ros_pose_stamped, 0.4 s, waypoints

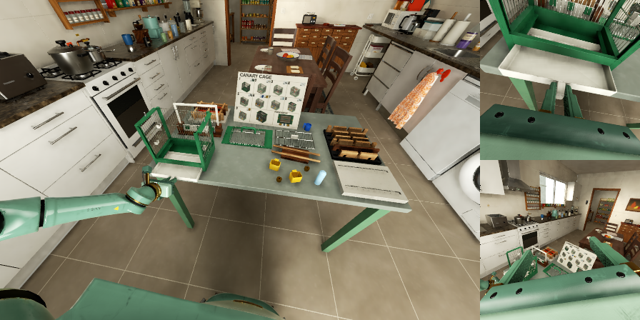R 467 -188 680, 81 59 -7, 58 -75 32, 110. L 508 394 25, 82 0 -57, 0 -100 0, 15. Base. Head 10 47. Camera 138 14 614, 68 12 -73, 17 -98 0
right_pose: {position: {x: 0.4667, y: -0.1883, z: 0.6805}, orientation: {x: -0.650, y: -0.336, z: -0.674, w: 0.104}}
right_gripper: {position: 0.1100}
left_pose: {position: {x: 0.5081, y: 0.3938, z: 0.0247}, orientation: {x: -0.886, y: 0.001, z: -0.464, w: 0.001}}
left_gripper: {position: 0.0154}
base: {forward: 0.0000, left: 0.0000, turn_left: 0.000}
head: {pan: 0.176, tilt: 0.815}

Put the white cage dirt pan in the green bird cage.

right_pose: {position: {x: 0.4669, y: -0.1885, z: 0.6805}, orientation: {x: -0.650, y: -0.336, z: -0.673, w: 0.105}}
left_pose: {position: {x: 0.5553, y: 0.3931, z: 0.0255}, orientation: {x: -0.885, y: 0.003, z: -0.466, w: 0.000}}
left_gripper: {position: 0.0001}
base: {forward: 0.0000, left: -0.0001, turn_left: 0.000}
